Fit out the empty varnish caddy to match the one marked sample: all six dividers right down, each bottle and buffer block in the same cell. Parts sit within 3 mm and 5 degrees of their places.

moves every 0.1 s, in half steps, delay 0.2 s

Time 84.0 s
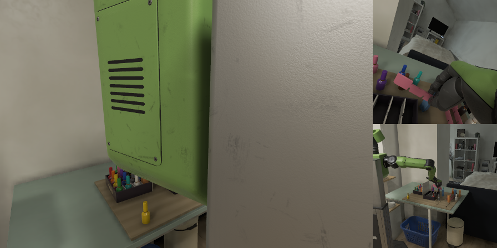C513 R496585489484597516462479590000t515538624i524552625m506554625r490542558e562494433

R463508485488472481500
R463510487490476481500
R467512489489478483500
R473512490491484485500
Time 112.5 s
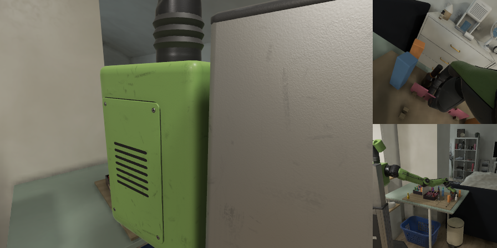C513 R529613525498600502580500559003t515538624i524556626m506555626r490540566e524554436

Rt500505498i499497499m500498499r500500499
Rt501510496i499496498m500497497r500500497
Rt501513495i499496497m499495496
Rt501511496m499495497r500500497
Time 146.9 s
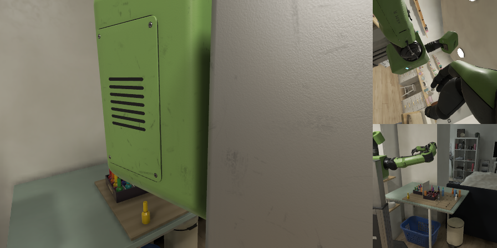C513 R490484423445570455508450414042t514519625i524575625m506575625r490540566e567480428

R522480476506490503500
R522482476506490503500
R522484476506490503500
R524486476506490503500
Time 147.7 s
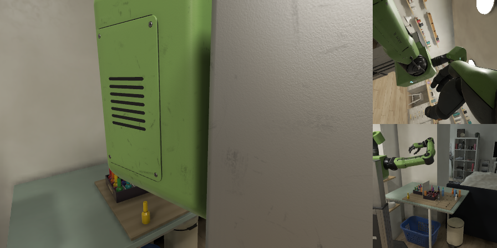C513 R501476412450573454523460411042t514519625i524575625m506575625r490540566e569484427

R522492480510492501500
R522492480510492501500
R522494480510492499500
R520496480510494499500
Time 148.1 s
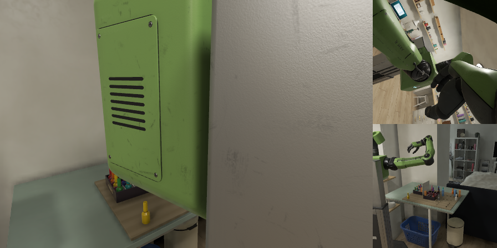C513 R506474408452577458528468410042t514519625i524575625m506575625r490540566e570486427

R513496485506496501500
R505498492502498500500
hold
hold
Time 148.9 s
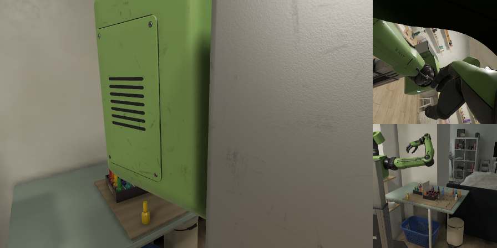C513 R509474405453579460531472409042t514519625i524575625m506575625r490540566e570487428

R516496483510496501500
R520498480512496501500
R520498480512496499500
R518498481512498499500
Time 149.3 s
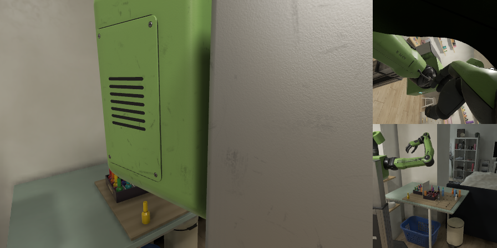C513 R513473402454582465533480408042t514519625i524575625m506575625r490540566e570488427

R518500483512498499500
R518500483512498501500
R517500485512498501500
R517502485512498499500
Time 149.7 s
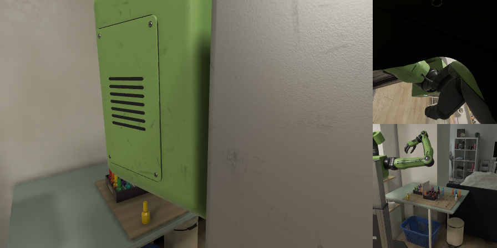C513 R517473398454584473534489407042t514519625i524575625m506575625r490540566e570488427

R515502485512500499500
R513502487512500501500
R513502485512500501500
R513502485512502501500
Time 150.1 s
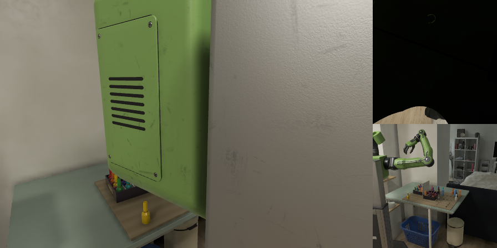C513 R520474396453586481534498406042t514519625i524575625m506575625r490540566e571488426

R513502487512502501500
R513504487512502501500e502502498
R515504487512504501500e500506502
R517506485514504501500e502504498
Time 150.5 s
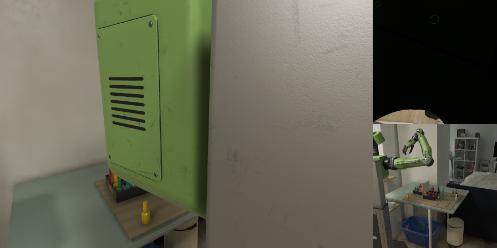C513 R523474393452587490533507406042t514519625i524575625m506575625r490540566e574487424

R520508482516506501500e504504498
R522512476520508504500e500508500
R524516476524510504500e504508496
R522516480520512504500
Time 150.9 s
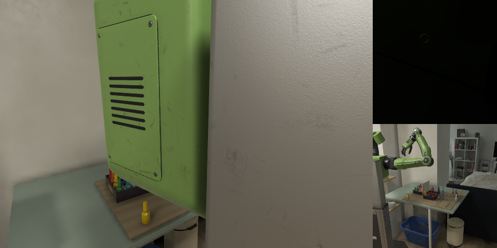C513 R527476390450587503528519406042t514519625i524575625m506575625r490540566e574489424

R511508489512508503500
hold
R498500502
hold
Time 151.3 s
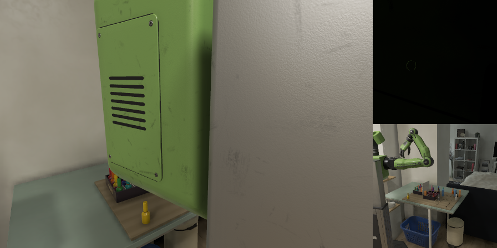C513 R531478387448584515522529407042t514519625i524575625m506575625r490540566e575490424

hold
hold
B500500505
B500500512
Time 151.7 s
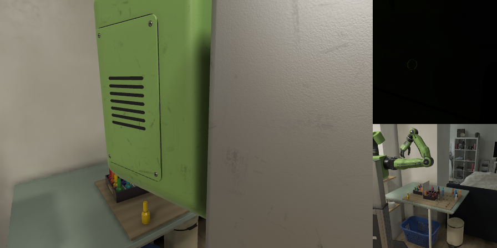C513 R531478388449585514522529407042t514519625i524575625m506575625r490540566e575489424

B500500520
B500500528
R498500500 B500500536
B500500543
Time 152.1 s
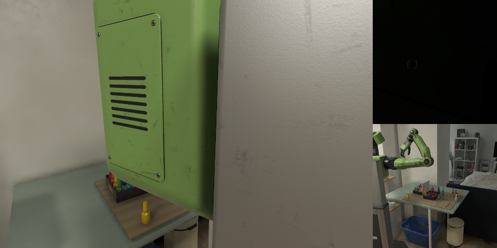C513 R526478389448585511528529409042t514519625i524575625m506575625r490540566e569489427

B500500549
R498500500 B500500555
B500500561
B500500566
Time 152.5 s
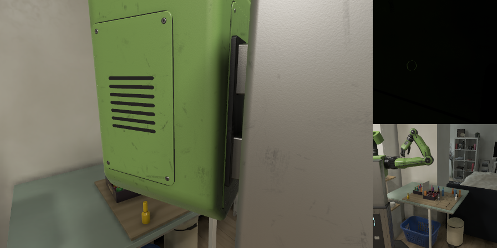C513 R516478391447585504540529413042t514519625i524575625m506575625r490540566e551490436

B500500570
R498500498 B500500574
B500500577
B500500579
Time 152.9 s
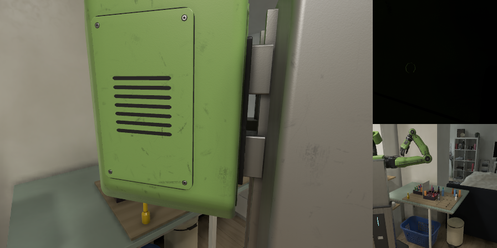C513 R499478391447585492558529424042t514519625i524575625m506575625r490540566e524490443

B500500581
B500500582
B500500582
B500500581
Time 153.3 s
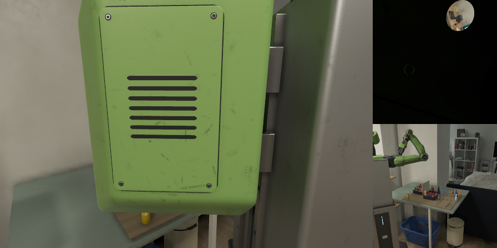C513 R481478387451585479575529441042t514519625i524575625m506575625r490540566e492490443

B500500580
B500500578
B500500574
B500500570
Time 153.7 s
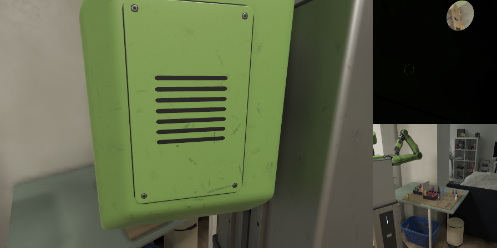C513 R464478379457585468587529461042t514519625i524575625m506575625r490540566e461490436

B500500566
B500500561
B500500556
B500500549
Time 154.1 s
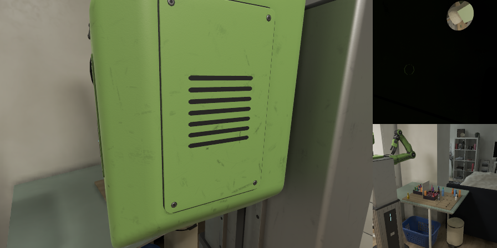C513 R451478368466585459594529481042t514519625i524575625m506575625r490540566e438490424

B500500542
B500500535
B500500528
B500500521
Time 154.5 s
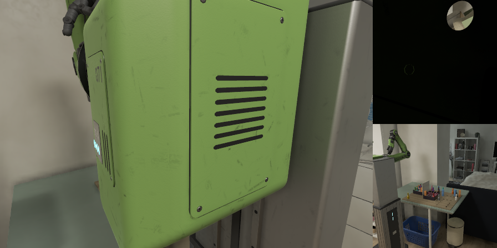C513 R446478361471585456595529492042t514519625i524575625m506575625r490540566e424490414

B500500513
hold
B497500500
R502498502 B491500499
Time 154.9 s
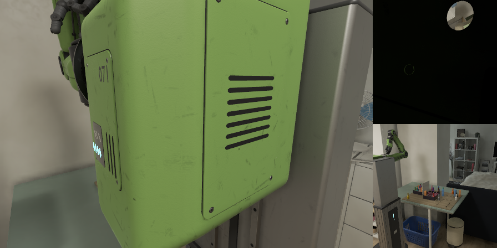C513 R444478358473585454596529496042t514519625i524575625m506575625r490540566e420490410

B484500500
B478500500
R506500503 B472500500
B466500500
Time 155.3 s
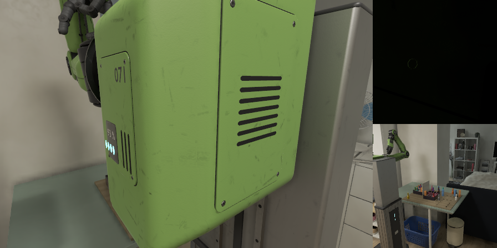C513 R450478363473585454596529496042t514519625i524575625m506575625r490540566e426489415

B460500501
B454500501
B449500501
B446500501
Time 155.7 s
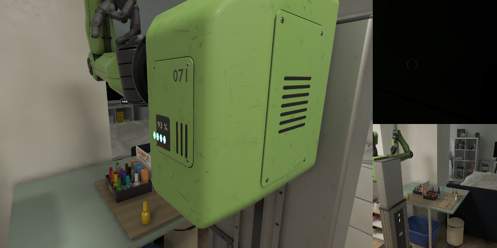C513 R465478374473585454596529496042t514519625i524575625m506575625r490540566e440489425

B442500501
B438500501
B434500501
B432500501
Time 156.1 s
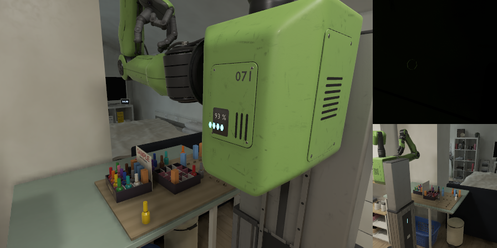C513 R483478388473585454596529497042t514519625i524575625m506575625r490540566e460489440

B431500501
B429500502
B428500502
B428500501
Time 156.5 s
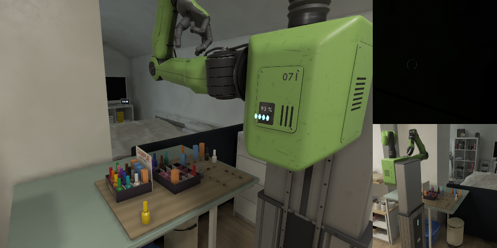C513 R507478406473585454596529497042t514519625i524575625m506575625r490540566e484489458

B428500501
B429500501
B431500501
B434500501
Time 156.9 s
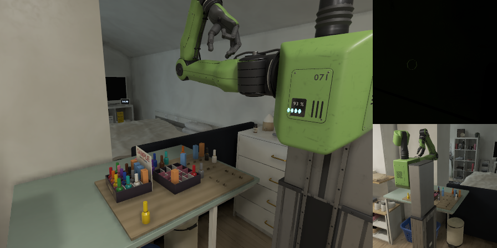C513 R533478425473585454596529497042t514519625i524575625m506575625r490540566e509489477

B436500501
B439500501
B443500501
B448500501
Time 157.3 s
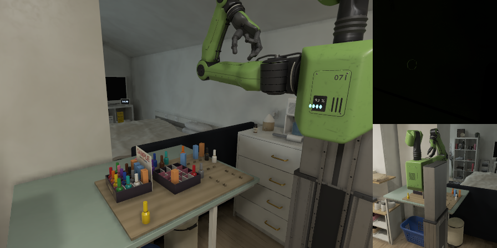C513 R555478443473585454596529498042t514519625i524575625m506575625r490540566e532489495

B452500501
B457500501
B463500501
B469500501
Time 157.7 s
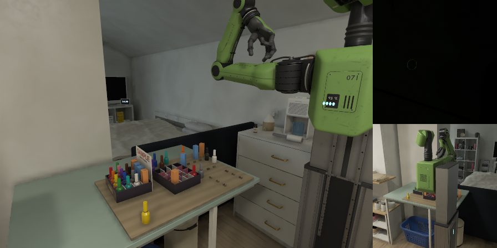C513 R574478457473585454596529498042t514519625i524575625m506575625r490540566e549489507

B474500501
B480500500
B487500500
B494500500
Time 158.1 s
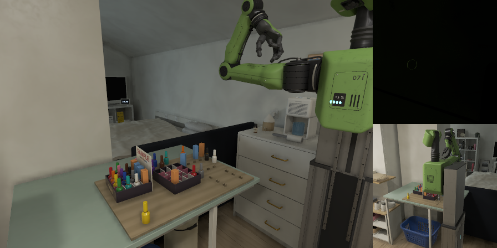C513 R582478463473585454596529498042t514519625i524575625m506575625r490540566e558489515

hold
hold
hold
hold
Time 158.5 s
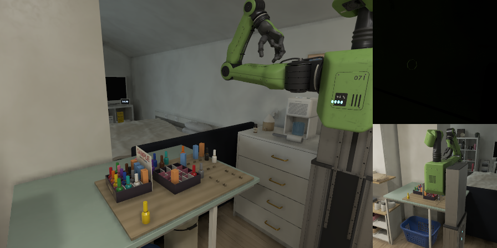C513 R582478463473585454596529498042t514519625i524575625m506575625r490540566e559489515

R502498500
R495494493499500494500
R487488487497498488500e434508452
R483482482495498484500e436508448
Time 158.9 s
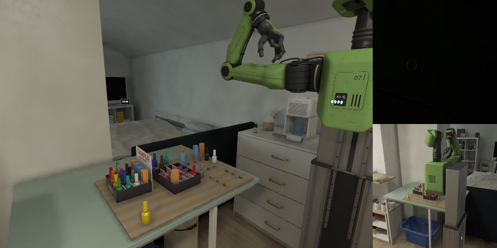C513 R582477463476585453597526498042t514519625i524575625m506575625r490540566e556490513

R483480482496498480500e485504487
R487480485496498480500e566486552
R484478480494500477500e583472560
R472474473493502471500e534478521
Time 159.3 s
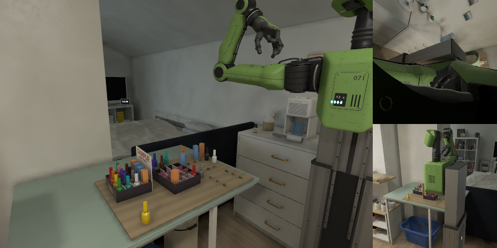C513 R578473459491586450599510499042t514519625i524575625m506575625r490540566e554490512

R457474464491502467500
R445478459491504467500
R443482463491506467500
R449484467491510467500
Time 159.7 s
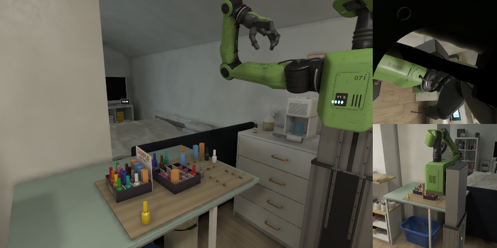C513 R571469452509583445599488497042t514519625i524575625m506575625r490540566e556488513

R447488467493512467500
R439496464493514469500
R429504464493514469500
R425510465495518469500
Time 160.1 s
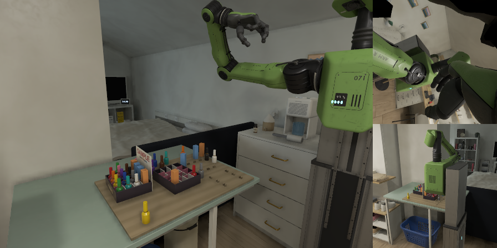C513 R557467443526574438591460490042t514519625i524575625m506575625r490540566e553489511

R425518467496520472500
R426524469496522474500
R422532473498522474500
R420542475500524474500
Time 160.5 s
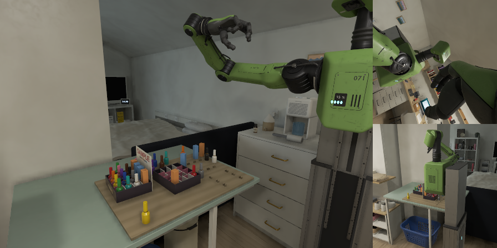C513 R541471436533565432577440479042t514519625i524575625m506575625r490540566e551490509

R418550479502526476500
R419556483504528476500
R423564487506528478500
R426570491508528481500
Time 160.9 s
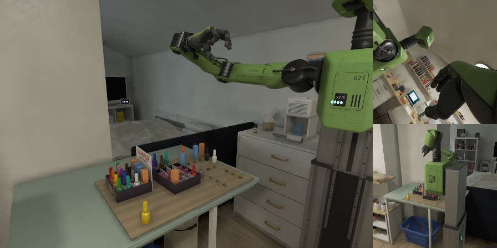C513 R525481432532560427561428467042t514519625i524575625m506575625r490540566e549492508

R430574498510528483500
R433578504509528485500
R439582511511526485500
R444586515513526485500
